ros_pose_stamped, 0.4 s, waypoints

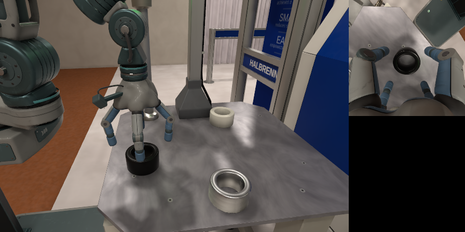R 447 -106 90, 0 0 -100, 0 100 0, 121, tips 0 -70 158, 70 0 158, 0 70 158, -70 0 158. Camera 477 -564 380, 11 88 -45, 99 -13 -1
pose: {position: {x: 0.4473, y: -0.1059, z: 0.0896}, orientation: {x: 0.000, y: -1.000, z: 0.000, w: 0.000}}
gripper: {position: 0.1208}
thumb: {thumb_x: 0.0000, thumb_y: -0.0701, thumb_z: 0.1580}
index: {index_x: 0.0699, index_y: 0.0000, index_z: 0.1577}
middle: {middle_x: 0.0000, middle_y: 0.0697, middle_z: 0.1576}
ring: {ring_x: -0.0700, ring_y: 0.0000, ring_z: 0.1577}

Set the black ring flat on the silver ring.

pose: {position: {x: 0.4485, y: -0.1059, z: 0.0295}, orientation: {x: 0.000, y: -1.000, z: 0.000, w: 0.000}}
gripper: {position: 0.1213}
thumb: {thumb_x: 0.0000, thumb_y: -0.0704, thumb_z: 0.1580}
index: {index_x: 0.0705, index_y: 0.0000, index_z: 0.1576}
middle: {middle_x: 0.0000, middle_y: 0.0703, middle_z: 0.1575}
ring: {ring_x: -0.0705, ring_y: 0.0000, ring_z: 0.1576}
